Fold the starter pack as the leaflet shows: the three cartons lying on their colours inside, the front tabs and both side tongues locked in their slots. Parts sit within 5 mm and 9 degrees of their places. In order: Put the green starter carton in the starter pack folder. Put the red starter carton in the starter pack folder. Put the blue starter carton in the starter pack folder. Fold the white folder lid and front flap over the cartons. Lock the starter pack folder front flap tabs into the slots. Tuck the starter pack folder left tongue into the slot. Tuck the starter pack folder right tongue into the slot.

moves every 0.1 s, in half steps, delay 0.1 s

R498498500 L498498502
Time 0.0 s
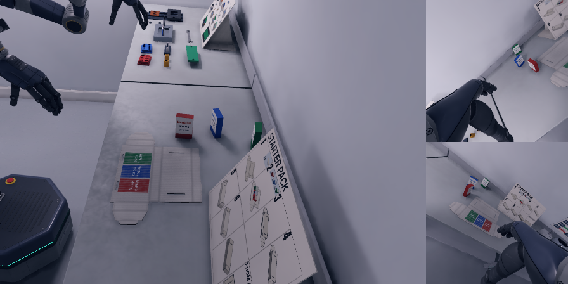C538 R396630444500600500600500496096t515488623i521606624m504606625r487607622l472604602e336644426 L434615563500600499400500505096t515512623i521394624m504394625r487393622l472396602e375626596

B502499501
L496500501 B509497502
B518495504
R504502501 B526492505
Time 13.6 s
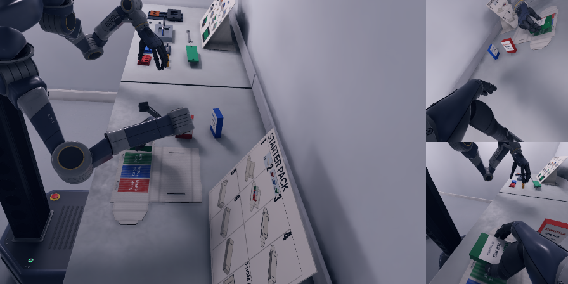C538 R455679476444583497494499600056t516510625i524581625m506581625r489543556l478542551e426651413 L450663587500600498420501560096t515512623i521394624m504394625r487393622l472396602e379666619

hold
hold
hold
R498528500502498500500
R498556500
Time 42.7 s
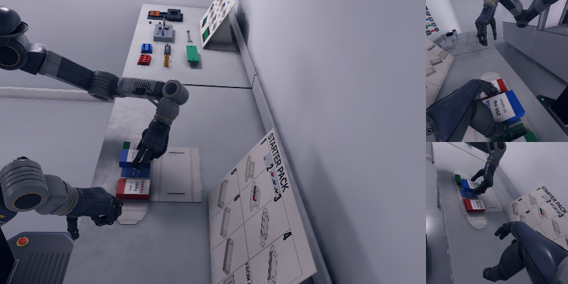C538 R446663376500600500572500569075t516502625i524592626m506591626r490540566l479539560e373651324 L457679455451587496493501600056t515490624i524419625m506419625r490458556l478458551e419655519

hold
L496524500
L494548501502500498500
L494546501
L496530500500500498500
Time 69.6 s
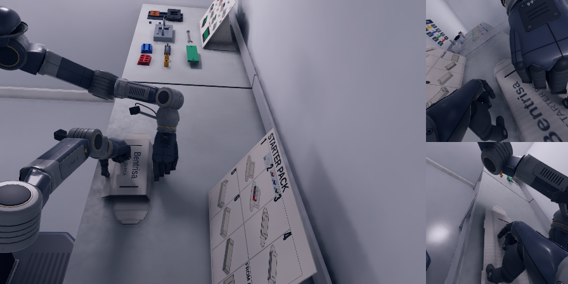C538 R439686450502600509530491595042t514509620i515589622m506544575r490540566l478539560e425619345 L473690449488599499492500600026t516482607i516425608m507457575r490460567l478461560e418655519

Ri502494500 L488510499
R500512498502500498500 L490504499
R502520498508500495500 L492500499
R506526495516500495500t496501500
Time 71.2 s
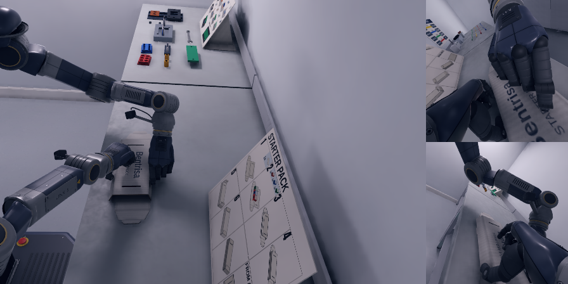C538 R445686450512592537531461587045t526506621i515588623m506544575r490540566l478539560e414630335 L470693449489599499491500600026t515481606i516424607m507457575r490460567l478461560e416658520

R516502504t489505500e517478510 Lt504500500i500502500
R516502504t487506500e517478510 Lt505500500
Rt486507500e511488507
Lt506500501
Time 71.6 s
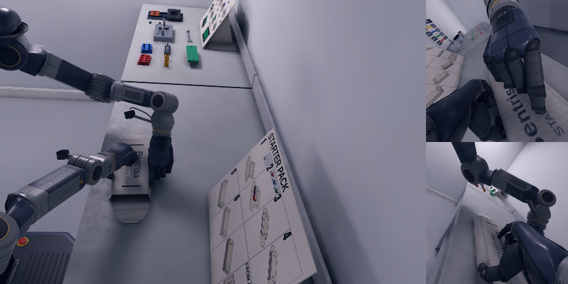C538 R447686451512592538532461586046t531504620i515588623m506544575r490540566l478539560e416628336 L470693449489599499491500600026t514481606i516424607m507457575r490460567l478461560e416658520

Rt485508500
Lt507500501
R500504502496498496500 L488504497i500502500
R486508501486496499500t485508500 L492504497
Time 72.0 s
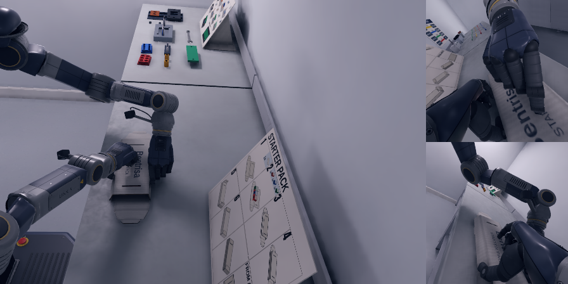C538 R447686450512592537532461586045t531506621i515588623m506544575r490540566l478539560e416628336 L470693449489599499491500600026t514482606i516425608m507457575r490460567l478461560e416658520

R476512502480494502500 L496504498t508500500
R478516502480494504500 L498502498
R484518499486496501500t492501500 L498502498
R490518497498500498500t493499500 Li500499500
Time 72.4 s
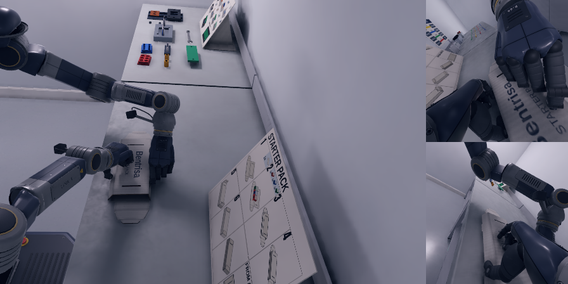C538 R442688450508597525530474592038t521513620i514588622m506544575r490540566l478539560e419627338 L471693449489599499492500600025t518482606i516426608m507457575r490460567l478461560e416658520

R494520497502500498500t493497500
Rt493496500i502499500 Lt503500500
R498516500498498500500t493495501i503497501
Rt492495501 Lt503500500
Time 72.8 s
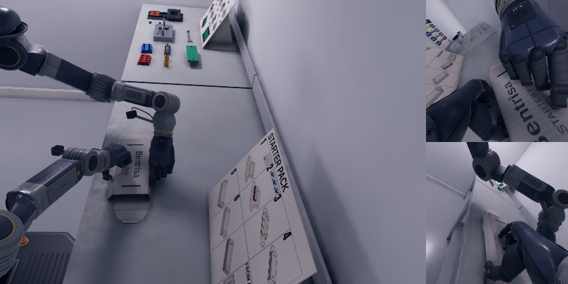C538 R441688450509596527531472591040t519513620i513591622m506544575r490540566l478539560e417629338 L471693449489599499492500600025t518482606i516425608m507457575r490460567l478461560e416658520

Rt494495501i504496501 Lt502500501
R504514498498498498500t494495500i504495501
R512510499504500498500t494496500 L494500497t501500501
R516506501508500495500i503494501 L492502499t501500500
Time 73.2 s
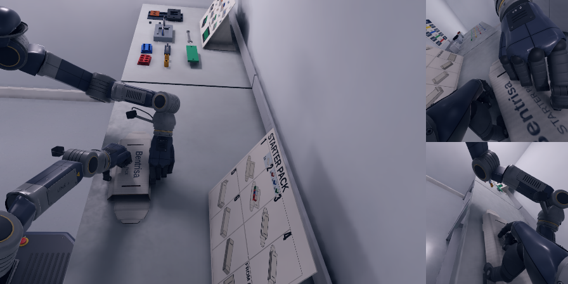C538 R441689450509595529531470590043t520509620i515590622m506544575r490540566l478539560e417630337 L471693449489599499492500600026t518482607i516425608m507457575r490460567l478461560e416658520

R518502498508500495500t493498500
R518496496510502495500t494499499i500497500 L494502499
R516490499507502493500t490501500i498500500 L492502497
R514488499505500493500t490504500i498503500 L490502497
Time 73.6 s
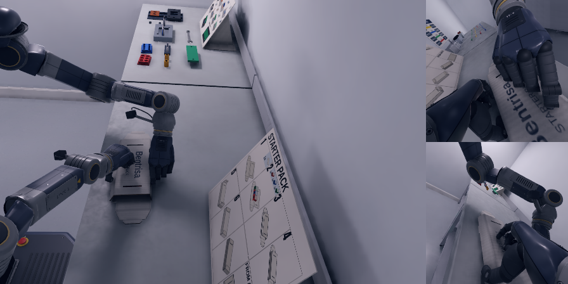C538 R444688450511593535532463587046t523503620i517585623m506544575r490540566l478539560e415631336 L471693449489599499491501600025t516481606i516425608m507457575r490460567l478461560e416658520

R514486501t489506500 L486502499
R516490503t487508499 L484502497
R516496503502498496500t486509499
R514498503t485510499e517468508 L484502496
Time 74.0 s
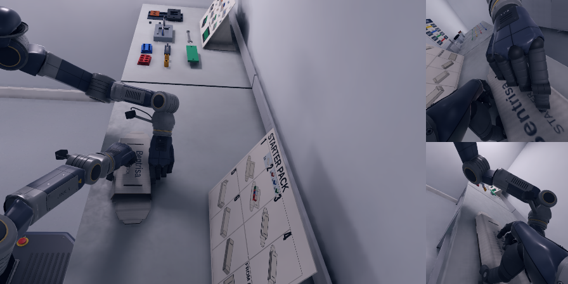C538 R446686450512592537532461587048t526503620i516588623m506544575r490540566l478539560e415629335 L470693449489599498490501600025t516481606i516425608m507457575r490460567l478461560e416658520

Rt484511499e513478507
Rt487509499
R508498503
hold
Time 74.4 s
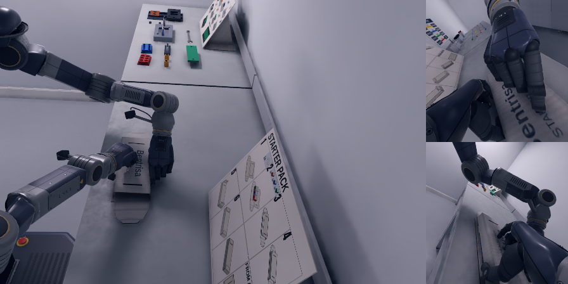C538 R447686450512592537532461586043t526508620i516588623m506544575r490540566l478539560e416627336 L470693449489599498490500600025t515481606i516425608m507457575r490460567l478461560e416658520

Lt505501501
Rt485506499 L488502497
hold
R508500503t487506499 L486502495
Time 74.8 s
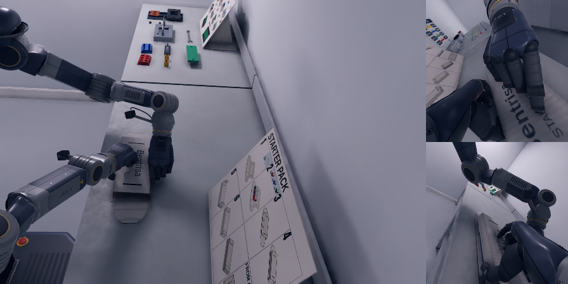C538 R447686450512592537532461586043t526508620i516588623m506544575r490540566l478539560e416627336 L470693449489599498491500600025t515481606i516425608m507457575r490460567l478461560e416658520

R508504503498498496500t486506499 L484502496i500500499
R511508505496498498500 Lt506501500
R511508505494498499500t486505499
R509506505
